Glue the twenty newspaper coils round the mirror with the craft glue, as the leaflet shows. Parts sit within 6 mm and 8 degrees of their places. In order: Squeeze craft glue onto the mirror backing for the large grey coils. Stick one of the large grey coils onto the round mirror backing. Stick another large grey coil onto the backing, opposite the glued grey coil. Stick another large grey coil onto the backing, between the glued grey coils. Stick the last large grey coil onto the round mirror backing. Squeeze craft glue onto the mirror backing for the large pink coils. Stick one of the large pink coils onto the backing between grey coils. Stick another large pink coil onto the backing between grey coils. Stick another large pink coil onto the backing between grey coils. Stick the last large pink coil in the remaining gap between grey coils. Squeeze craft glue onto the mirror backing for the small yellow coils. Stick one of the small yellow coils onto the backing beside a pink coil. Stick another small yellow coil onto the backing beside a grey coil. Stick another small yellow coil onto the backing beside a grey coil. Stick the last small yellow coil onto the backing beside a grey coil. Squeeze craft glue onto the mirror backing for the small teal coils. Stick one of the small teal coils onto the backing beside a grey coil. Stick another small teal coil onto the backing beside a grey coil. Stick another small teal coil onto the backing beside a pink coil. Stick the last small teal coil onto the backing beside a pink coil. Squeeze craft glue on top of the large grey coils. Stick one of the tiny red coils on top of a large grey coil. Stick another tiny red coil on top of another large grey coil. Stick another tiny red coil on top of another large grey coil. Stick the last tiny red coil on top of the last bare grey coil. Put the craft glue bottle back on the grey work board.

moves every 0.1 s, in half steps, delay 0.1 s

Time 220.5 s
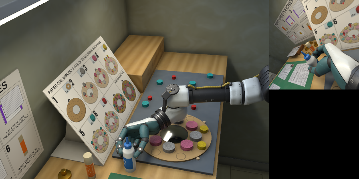C532 R486654407470531410405500532030t515523624i524567625m507568625r490540560l479540554e597612425

R503496499
hold
Rt502520495r500501498l500501498
R503496499
hold
Rm499489496r499502499
R503490499501500503500
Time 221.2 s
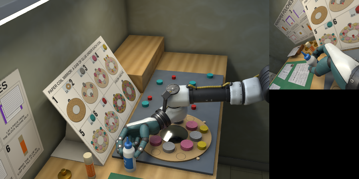C532 R486654408470531410405500532030t515523624i524567625m507568626r490541556l478541551e598612425

R503480499
R503472499509498505500
R503474497519492512500
R503480497528488517500
R503482497532486518500
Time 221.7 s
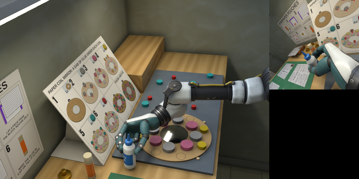C532 R487650408471539412404490527030t515523624i524567625m506568625r490543556l478541551e599613426

R503482499533486519500
R505482498535486522500
R505484498535486522500
R505482498535486522500
R505482498535486522500
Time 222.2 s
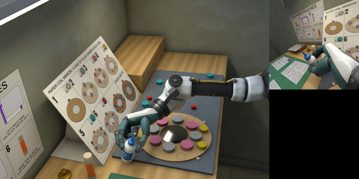C532 R487647408472557423406468510030t515523624i524567625m506568625r490543556l478541551e600613426

R506484496535486522500
R506484496535486522500
R506484496535486522500
R508484497535486522500
R508484497533486521500
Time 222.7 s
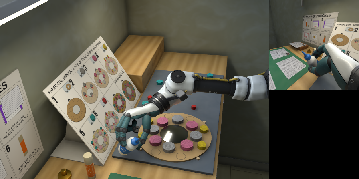C532 R488645408469573439413452488030t515523624i524567625m506568625r490543556l478541551e602614425

R510484495533486521500
R510486495535486522500
R510486495535484522500
R510486497533484521500
R509486499533484521500
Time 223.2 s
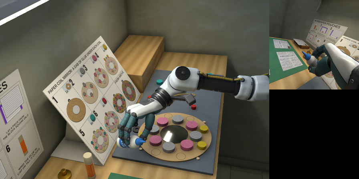C532 R490643408462581455424445465030t516523624i524567625m506568625r490543556l478541551e603615425

R510488497532486523500
R511490498532486523500
R511492498535484522500
R511490498535484522500
R512492496533484521500
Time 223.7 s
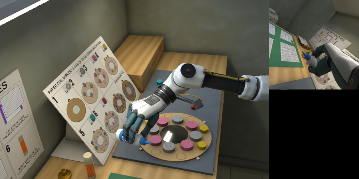C532 R492641409451583472441446441030t516523624i524567625m506567625r490543556l478541551e606616424

R514494497532484523500
R513496499532484523500
R515498501532486523500
R515498499533486521500
R513500499533484521500
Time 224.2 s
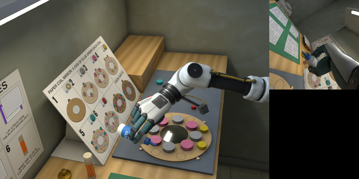C532 R495641410439578488459455421030t516523624i524567625m506567625r490543556l478541551e609617423

R511500500535484522500
R511504500534484524500
R511506500532484523500
R511506500533484521500
R513508501533484521500
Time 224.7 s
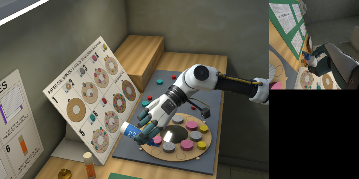C532 R497642411425566500479476405030t516523624i524567625m506567625r490543556l478541551e614618421

R511508498533484521500
R509508499532484523500
R507508498532484523500t500520495
R509512499533484521500
R509510499533484521500
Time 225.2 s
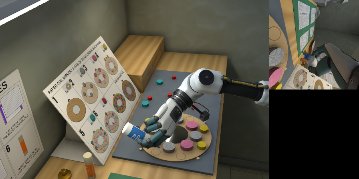C532 R498644411414551504493498400030t516523624i524567625m506567625r490543556l478541551e617619420

R506510500533482521500
R506512500533482521500
R504514500533482521500
R504512500533484521500
R505508498531484520500
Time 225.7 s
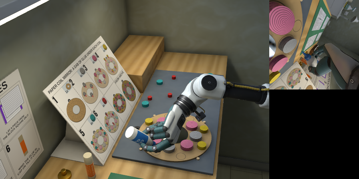C532 R500647412406534503506525403030t515523624i524567625m506568625r490543556l478541551e620619419

R505510498526488516500
R503514499515492510500
R501514498507496505500
hold
hold
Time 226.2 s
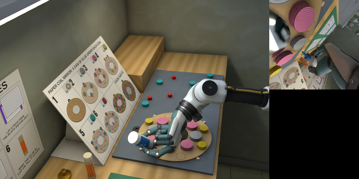C532 R500650412403524500510540409030t515523624i524567625m506568625r490543556l478541551e621620418

hold
R501506498502500501500
R499514497501500503500
R497518497501500503500
R497512497501500503500
hold
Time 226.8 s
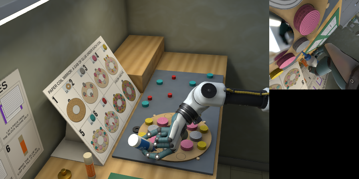C532 R500653411403523500510541409030t515523624i524567625m506568625r490543556l478541551e620620417

hold
hold
hold
R500488500
R499476502
R503470510500502500500
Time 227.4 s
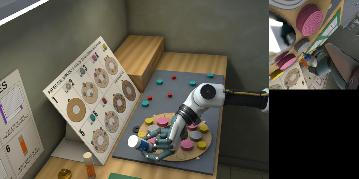C532 R499652412403523500509541409030t515523624i524567625m506568625r490543556l478541551e621620417

R505470521500506500500
R509474538500514500500
R515478551501520503500
R517484562502524501500
R517488567500526500500
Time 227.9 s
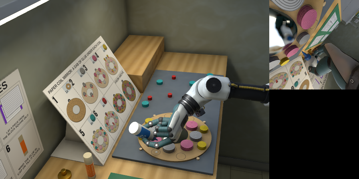C532 R502647422403522512498541409029t515523624i524567625m506568625r490543556l478541551e626619423

R516490570500528500500
R519494569500528500500
R519496569501528503500
R519498569502528501500
R517500568500528500500
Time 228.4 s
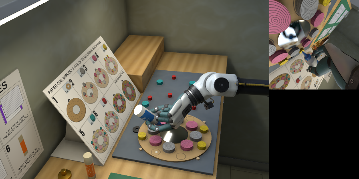C532 R506646441408522534478541412029t515523624i524567625m506568625r490543556l478541551e632617430

R516502566500526500500
R516504566500526500500
R514506565502526501500
R513510561502524501500
R510512551502522501500
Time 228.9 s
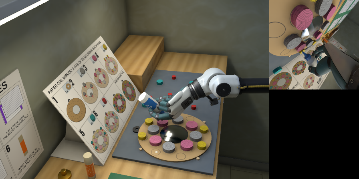C532 R510648458418522552460541418029t515523624i524567625m506568625r490543556l478541551e635615434

R505518536500514500500
R502524522
R501524509
R501518503
R501508496
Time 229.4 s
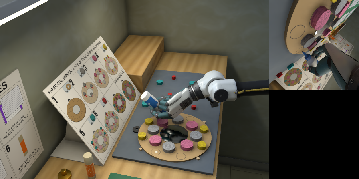C532 R511653464421522557455541421029t515523624i524567625m506568625r490543556l478541551e635615434

hold
hold
hold
R500488500t502519496i499490497
R500478500
R505466498
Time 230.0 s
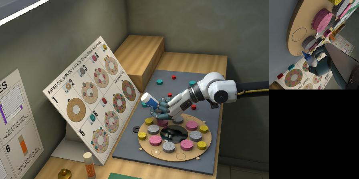C532 R511653464421523557455541421030t515523624i524566625m506568625r490543556l478541551e635615434

R515462493500502500500
R534464489
R549474484
R561486480502502501500
R564498479502504501500
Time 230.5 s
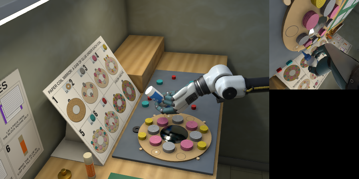C532 R519646462422523558454541421030t516522625i524566625m506567625r490543556l478541551e645612437

R558510482500504500500
R547518484
R530524488500502500500
R515528493
R506526496
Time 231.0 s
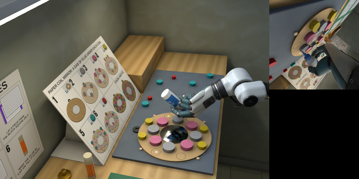C532 R530649458423523559452541422030t516522625i524566625m506567625r490543556l478541551e654611434

R501520498
hold
R498502499
hold
hold
R499488497
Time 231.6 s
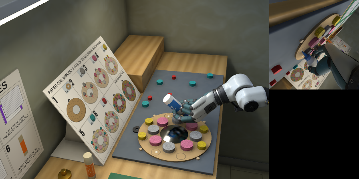C532 R531654458423523560452541423030t516522625i524566625m506567625r490543556l478541551e654612432

R499476497
R498470489500496500500
R495472474500492500500
R489476455500484500500
R486480441500476500500
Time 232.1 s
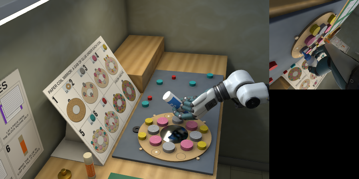C532 R531649455421523557455541421030t516522625i524566625m506567625r490543556l478541551e655611432

R485484432500470500500
R485488428500468500500
R484490425500468500500
R482492425500468500500
R482494425500468500500
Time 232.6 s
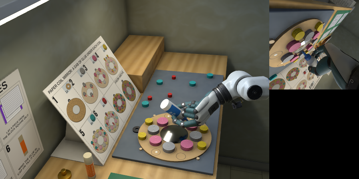C532 R527646440411522539473542413029t516522625i524566625m506567625r490543556l478541551e653612431

R480496424500468500500
R482500425498466499500
R482504425498466499500
R482506429500468500500
R481506431500470500500
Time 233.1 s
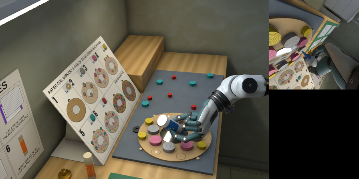C532 R522646419403522512499541409029t516522625i524566625m506567625r490543556l478541551e646616424

R484508436500472500500
R485512445500474500500
R490518460
R495524474
R499524485
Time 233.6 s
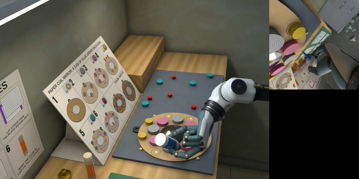C532 R519649407403522494515542410029t516522625i524566625m506567625r490543556l478541551e640619419

R500518494
R501510498
hold
Rt500520495
hold
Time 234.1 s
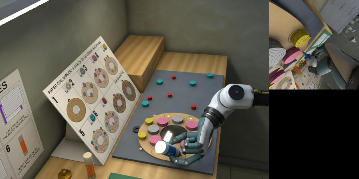C532 R519654405403522493515542410029t516522625i524566625m506567625r490543556l478541551e639619417

R499496497
hold
hold
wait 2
R499500497
hold
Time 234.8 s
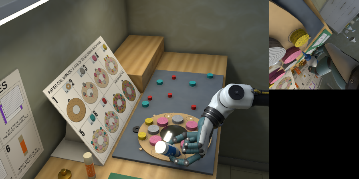C532 R519654405403522493515542410029t515522625i524566625m506567625r490543556l478541551e639619416

hold
hold
R499498497499498504500
R499498497497498507500
Rt502520495
hold
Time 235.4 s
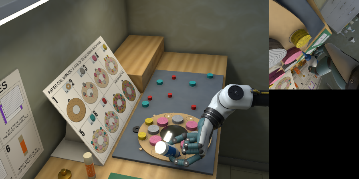C532 R519654405402519492515541410029t515522625i524566625m506567625r490543556l478541551e639619417

hold
R498486499
R496474499
R493470497493504495500
R493474495485508488500
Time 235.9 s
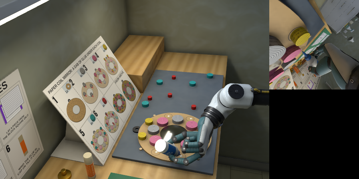C532 R518651405402519492515541410029t515522625i524566625m506567625r490543556l478541551e639619418

R491478496476514480500
R488480498473518477500
R485482499471518476500
R486482497471518476500
R486482497471518476500
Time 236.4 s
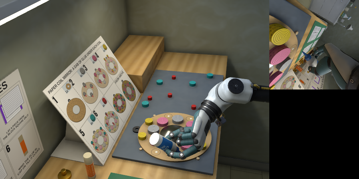C532 R516647405405532498509521403029t515522625i524566625m506567625r490543556l478541551e637619417

R486482497471518476500
R484482498471518476500
R484484498471518476500
R484484498471520476500
R484484498471518476500
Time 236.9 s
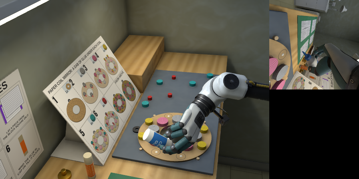C532 R513644405415553502494494400029t515522625i524566625m506567625r490543556l478541551e631620417

R485486501470518478500
R484488502470518478500
R484490502469518475500
R482488502469518475500
R480488501470518478500
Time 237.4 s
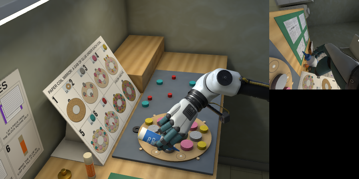C532 R509642405428569498476471407029t515522625i524566625m506567625r490543556l478541551e625620418

R482490502470518478500
R482492502470518478500
R483492500470518478500
R481490499470518478500
R482492502470518478500
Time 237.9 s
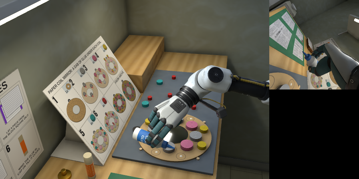C532 R506641406440579489457457421029t515522625i524566625m506567625r490543556l478541551e621619419

R482492502470518478500
R484494502470518478500
R489494500480512486500
hold
hold
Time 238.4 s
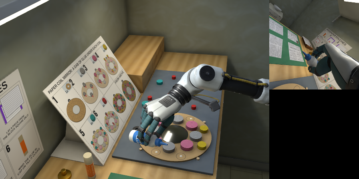C532 R502641406452585477439449439029t515522625i524566625m506567625r490543556l478541551e616618421

R501496496
hold
hold
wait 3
R496496500488506491500
R489496502477514483500
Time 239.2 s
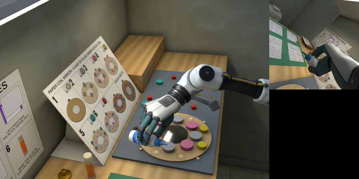C532 R502641406452585476438449440029t515522625i524566625m506567625r490543556l478541551e616618421

R483496504470518478500
R480498503468518477500
R482498502469518480500
R482500502469518480500
R484498502467518479500
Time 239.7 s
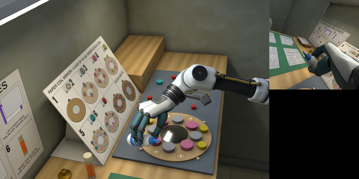C532 R498641406463584461422449463029t515522625i524566625m506567625r490543556l478541551e611617422

R482500502467518479500
R484502502467518479500
R482502502469518480500
R483504504470518478500
R484504502469518480500
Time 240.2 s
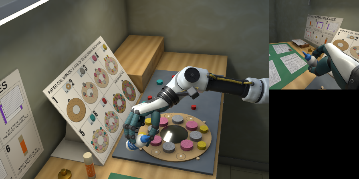C532 R494642407471577443410458489029t515522625i524566625m506567625r490543556l478541551e607616422

R486504503467518479500
R487506501467516479500
R486506503467516479500
R486506503467518481500
R488508504467518481500
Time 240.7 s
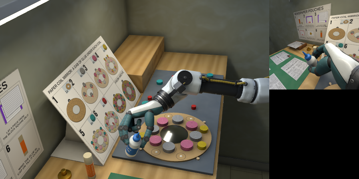C532 R490643407474564427404475512029t515522625i524566625m506567625r490543556l478541551e604615423

R490510503467518479500
R491510501469518480500
R491510501468518482500
R492516499474514484500
R492518499479510488500
